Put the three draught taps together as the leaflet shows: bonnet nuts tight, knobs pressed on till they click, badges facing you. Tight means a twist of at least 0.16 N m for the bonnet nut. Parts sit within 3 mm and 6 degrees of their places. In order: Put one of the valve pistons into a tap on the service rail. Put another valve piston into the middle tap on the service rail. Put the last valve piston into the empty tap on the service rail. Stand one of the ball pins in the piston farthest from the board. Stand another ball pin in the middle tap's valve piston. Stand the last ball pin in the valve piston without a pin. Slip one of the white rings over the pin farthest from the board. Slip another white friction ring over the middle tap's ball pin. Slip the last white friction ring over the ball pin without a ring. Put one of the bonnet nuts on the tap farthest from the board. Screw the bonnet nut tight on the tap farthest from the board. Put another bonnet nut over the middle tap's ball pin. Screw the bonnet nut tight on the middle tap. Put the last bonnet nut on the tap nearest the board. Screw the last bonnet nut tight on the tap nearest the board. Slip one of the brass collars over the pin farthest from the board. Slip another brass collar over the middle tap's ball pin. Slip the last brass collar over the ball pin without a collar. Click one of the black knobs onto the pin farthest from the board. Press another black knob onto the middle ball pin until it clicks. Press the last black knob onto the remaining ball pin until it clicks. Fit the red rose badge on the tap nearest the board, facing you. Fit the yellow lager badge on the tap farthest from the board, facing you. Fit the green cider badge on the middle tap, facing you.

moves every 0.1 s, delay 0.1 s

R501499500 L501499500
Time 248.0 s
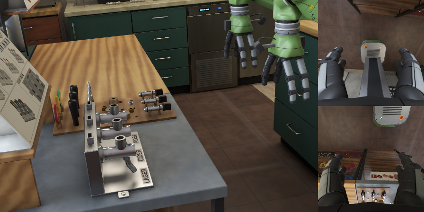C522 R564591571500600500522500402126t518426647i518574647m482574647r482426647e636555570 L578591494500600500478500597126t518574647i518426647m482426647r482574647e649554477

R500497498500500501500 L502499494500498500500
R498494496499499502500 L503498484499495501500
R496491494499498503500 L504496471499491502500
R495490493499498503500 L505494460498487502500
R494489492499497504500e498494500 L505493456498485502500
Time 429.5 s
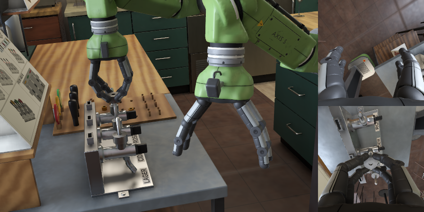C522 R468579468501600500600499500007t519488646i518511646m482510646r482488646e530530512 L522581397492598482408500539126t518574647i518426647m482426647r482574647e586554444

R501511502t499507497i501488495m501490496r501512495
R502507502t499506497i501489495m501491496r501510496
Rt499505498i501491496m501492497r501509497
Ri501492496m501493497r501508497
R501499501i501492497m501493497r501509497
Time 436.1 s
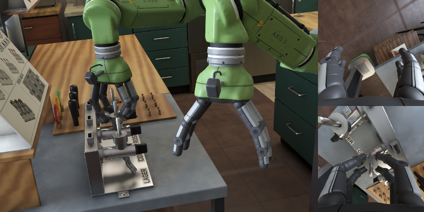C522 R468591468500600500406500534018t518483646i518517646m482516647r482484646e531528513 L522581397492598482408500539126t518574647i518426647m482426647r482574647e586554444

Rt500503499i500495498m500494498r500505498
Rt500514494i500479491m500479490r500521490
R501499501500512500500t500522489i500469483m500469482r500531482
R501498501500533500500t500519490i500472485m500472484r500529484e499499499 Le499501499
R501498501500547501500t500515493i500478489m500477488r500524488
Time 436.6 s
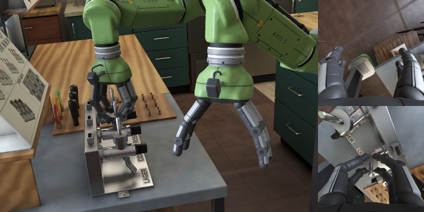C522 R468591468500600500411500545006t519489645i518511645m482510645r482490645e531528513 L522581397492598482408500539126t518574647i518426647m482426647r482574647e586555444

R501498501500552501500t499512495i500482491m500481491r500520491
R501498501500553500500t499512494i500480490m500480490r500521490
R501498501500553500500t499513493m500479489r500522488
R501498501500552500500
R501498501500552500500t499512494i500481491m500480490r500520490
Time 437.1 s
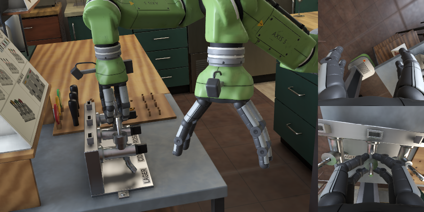C522 R468591468500600500489500599006t519489645i518511645m482510645r482489645e531532513 L522581397492598482408500539126t518574647i518426647m482426647r482574647e586555444

R501498501500552500500
R501498501500552501500
R501498501500553501500
R501498502500553500500
R500498502499552500500
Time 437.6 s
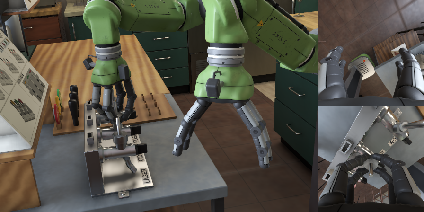C522 R468592468500600500578500563006t519489645i518511645m482510645r482489645e531536513 L522581397492598482408500539126t518574647i518426647m482426647r482574647e586555444

R501498502500552500500
R501498502500552500500
R501498502500552500500
R501498502500553500500
R501498502500553500500
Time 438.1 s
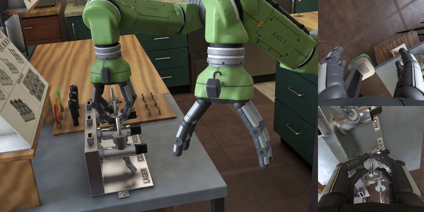C522 R468592468500600500595500469006t519489645i518511645m482511645r482489645e531538513 L522581397492598482408500539126t518574647i518426647m482426647r482574647e586555444

R501497502500552500500
R501497502500552500500
R501497502500552500500
R501497502499552500500
R501497502499552500500
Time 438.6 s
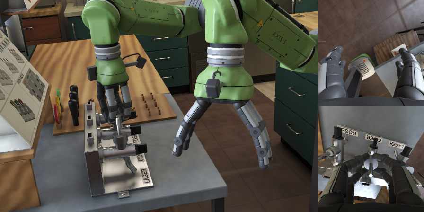C522 R468592468500600500525500403006t519489645i518511645m482511645r482489645e531541513 L522581397492598482408500539126t518574647i518426647m482426647r482574647e586555444

R501497501500552500500
R501497501500553500500
R501497501500553500500
R501497501500552500500
R501497501500552501500i501481491m501481491r501520490
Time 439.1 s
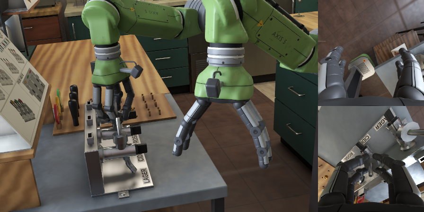C522 R468592468500600500440500420007t519489645i518511645m482510645r482489645e530542512 L522581397492598482408500539126t518574647i518426647m482426647r482574647e586555444

R501497501500552501500t499506498i501490496m501490496r501511496
R501497501499552500500t500501500i500500501m500499500r500501500
R501497501499541500500t500499500i500501500m500501500r500499500
R501498501500520500500t500499499i500501499m500501499r500499499
Rt500499499i500502499m500501499r500499499
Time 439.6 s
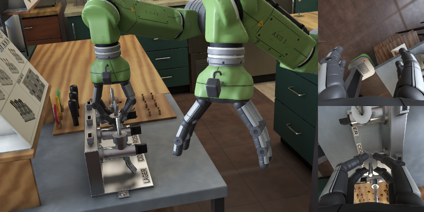C522 R468591468500600500400500504011t519486646i518513646m482513646r482487646e530543512 L522581397492598482408500539126t518574647i518426647m482426647r482574647e586555444

Rt500499499i500503499m500502499r500498499
Rt500495500i500507500m500506500r500494500
Rt499493501i500506501m500508501r500492501
Rt499495501m500506501
R502499502500497500500i500502501m500503501r500497501
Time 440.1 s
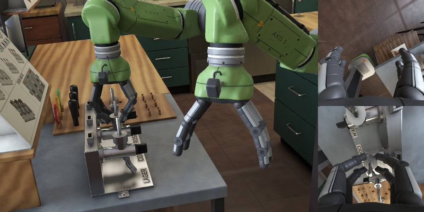C522 R468591468500600500400500505022t519481645i518519645m482518646r482481646e530543512 L522581397492598482408500539126t518574647i518426647m482426647r482574647e586555444

R502499502500480500500t500500501
R501500502500460500500
R501500501500450500500r500501500
R501499501500448500500
R501499501500447500500
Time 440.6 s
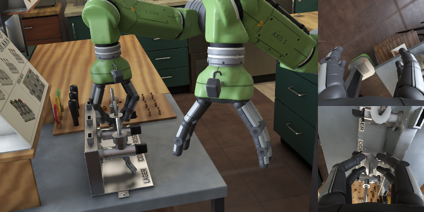C522 R468591468500600500415500447025t518479647i518520646m482521647r482479647e530542512 L522581397492598482408500539126t518574647i518426647m482426647r482574647e586555444

R501499501500448500500
R501500502500448500500
R501499502500448500500
R501499501500448500500
R501499501500447500500
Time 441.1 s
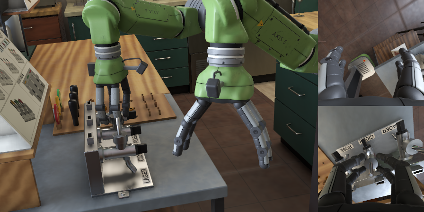C522 R468591468500600500499500400025t518479647i518520646m482521647r482479647e531541513 L522581397492598482408500539126t518574647i518426647m482426647r482574647e586555444

R502499501500447500500
R501499501500448500500
R501499501500448500500
R501500502500448500500
R501500502500448500500
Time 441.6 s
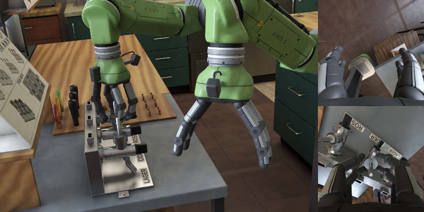C522 R468591468500600500584500446025t518479647i518520646m482521647r482479647e531539513 L522581397492598482408500539126t518574647i518426647m482426647r482574647e586555444

R501499501500448501500
R501499501500448501500
R501499501500448500500
R501499501500448500500
R501499501500448500500
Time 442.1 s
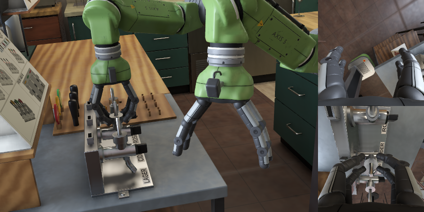C522 R468591468500600500591500541025t518479647i518520646m482521647r482479647e531536513 L522581397492598482408500539126t518574647i518426647m482426647r482574647e586555444

R501499502500447500500
R501499502500448500500
R502500501500448500500
R501499501499448500500
R501499501499448500500
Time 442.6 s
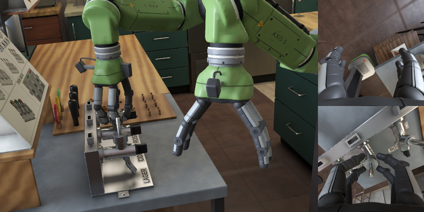C522 R468592468500600500514500599025t518479647i518520646m482521647r482479647e531533513 L522581397492598482408500539126t518574647i518426647m482426647r482574647e586555444

R501499502500448501500
R501499501500448501500
R501499501500448500500t500503500i500499501m500498500r500502500
R501499501500448500500t500506500i500496501m500495500r500505500
R501499501500450500500
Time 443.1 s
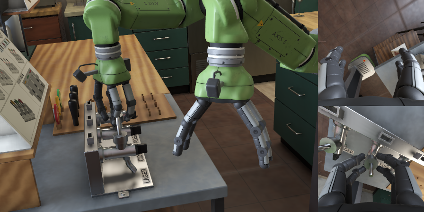C522 R468591468500600500432500573025t518480647i518520646m482521647r482480647e531531513 L522581397492598482408500539126t518574647i518426647m482426647r482574647e586555444

R501499502500468500500t500505500i500494500m500495500r500505500
R501499502500488500500t500501500i500498500m500498500r500502500
Rt500507497i500489496m500490496r500510496
Rt500516493i500477489m500478490r500522490
R501499501500503500500t500517492i500476488m500477489r500522489
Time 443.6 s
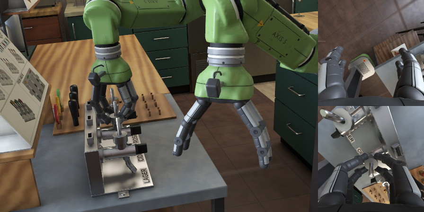C522 R468592468500600500405500532009t519488646i518512646m482513645r482488645e531529513 L522581397492598482408500539126t518574647i518426647m482426647r482574647e586555444

R501498501500520500500t500510496i500485493m500487495r500513495
R501498501499541500500t499506497i500488495m500491496r500510496
R501498501499551501500t499504498i500490496m500493497r500508497
R501498501500552501500t499504499i500491497m500494498
R501498501500552500500t499504499i500492497r500507498
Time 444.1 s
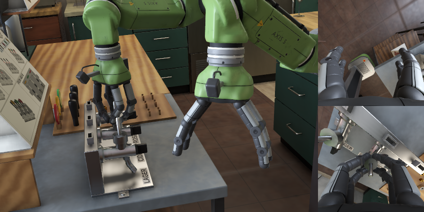C522 R468592468500600500441500581004t520491645i518511645m482510644r482490645e532532513 L522581397492598482408500539126t518574647i518426647m482426647r482574647e586555444

R501498501500552500500t499503499m500495498r500506498
R501499501500552500500t499501499i500494498m500497499r500504499
R501499501500552500500t499500500i500496499m500498500r500503500
R501498501500553500500t499499500i500497499m500499500r500501500
R501499501500553500500i500498499m500500501r500501500
